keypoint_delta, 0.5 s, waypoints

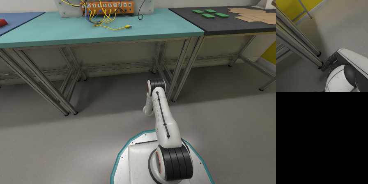R 239 971 709, 4 45 89, 93 32 -20, 48, tips 22 19 177, 22 115 178, 9 62 105, -14 57 94, -30 55 85. Base. Head -8 49. Camera 1073, 0 75 66, 100 0 0

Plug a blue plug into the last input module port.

R495519529533494501477486508t500518500i500477500m500500500r500500500l500500500 B500500500 E501500
